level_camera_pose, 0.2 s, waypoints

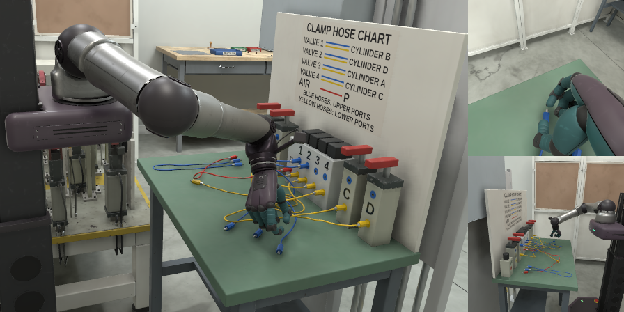R 148 478 891, 49 87 -7, -40 15 -91, 11, tips 17 28 107, 17 66 108, 6 43 74, -10 40 66, -21 39 59. Base. Camera 1393, 2 33 94, 100 -7 0
R537619473549587493460515409011t500500500i500500500m500500500r500500500l500500500 B500500500

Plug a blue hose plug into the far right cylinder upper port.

R537621473540587472425514435011t500500499i500499499
